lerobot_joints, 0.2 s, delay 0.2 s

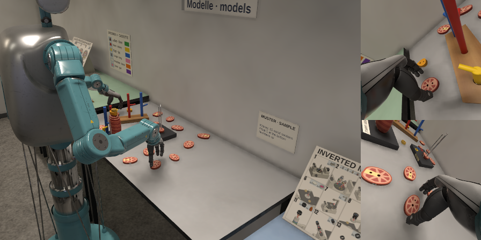R joints -2 42 -24 108 46 -49 -17, 357 -230 37, 0 0 -100, 73 68 0, 80, tips 15 -1 125, 22 94 126, 4 94 126. L joints -8 33 2 101 17 -55 27, 401 417 41, 1 0 -100, -96 -30 -1, 56, tips 15 -11 124, 21 -82 126, 4 -82 125. Torso joints 434. Base. Camera -146 -1298 750, 46 79 -41, 86 -51 0
{"right_j1.pos": -1.8, "right_j2.pos": 42.5, "right_j3.pos": -24.1, "right_j4.pos": 108.3, "right_j5.pos": 46.4, "right_j6.pos": -48.6, "right_j7.pos": -17.5, "right_grip.pos": 83, "right_thumb_x.pos": 15.1, "right_thumb_y.pos": -0.5, "right_thumb_z.pos": 124.5, "right_index_x.pos": 21.6, "right_index_y.pos": 94.1, "right_index_z.pos": 126.0, "right_middle_x.pos": 3.7, "right_middle_y.pos": 94.1, "right_middle_z.pos": 125.6, "left_j1.pos": -8.3, "left_j2.pos": 33.4, "left_j3.pos": 1.7, "left_j4.pos": 101.3, "left_j5.pos": 16.9, "left_j6.pos": -55.1, "left_j7.pos": 27.2, "left_grip.pos": 58, "left_thumb_x.pos": 15.1, "left_thumb_y.pos": -11.2, "left_thumb_z.pos": 124.4, "left_index_x.pos": 21.0, "left_index_y.pos": -81.7, "left_index_z.pos": 125.6, "left_middle_x.pos": 4.2, "left_middle_y.pos": -82.1, "left_middle_z.pos": 125.1, "t1.pos": 434.4, "forward.pos": 0.0, "left.pos": 0.0, "turn_left.pos": 0.0}

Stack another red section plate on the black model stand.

{"right_j1.pos": -1.8, "right_j2.pos": 42.5, "right_j3.pos": -24.1, "right_j4.pos": 108.3, "right_j5.pos": 46.4, "right_j6.pos": -48.7, "right_j7.pos": -17.5, "right_grip.pos": 83, "right_thumb_x.pos": 15.2, "right_thumb_y.pos": 0.1, "right_thumb_z.pos": 124.6, "right_index_x.pos": 21.6, "right_index_y.pos": 94.3, "right_index_z.pos": 126.0, "right_middle_x.pos": 3.7, "right_middle_y.pos": 93.7, "right_middle_z.pos": 125.6, "left_j1.pos": -9.0, "left_j2.pos": 41.6, "left_j3.pos": -2.4, "left_j4.pos": 97.9, "left_j5.pos": 30.9, "left_j6.pos": -45.7, "left_j7.pos": 15.4, "left_grip.pos": 58, "left_thumb_x.pos": 15.3, "left_thumb_y.pos": -11.7, "left_thumb_z.pos": 124.3, "left_index_x.pos": 21.0, "left_index_y.pos": -81.4, "left_index_z.pos": 125.3, "left_middle_x.pos": 4.2, "left_middle_y.pos": -82.2, "left_middle_z.pos": 125.1, "t1.pos": 434.5, "forward.pos": 0.0, "left.pos": 0.1, "turn_left.pos": 0.0}
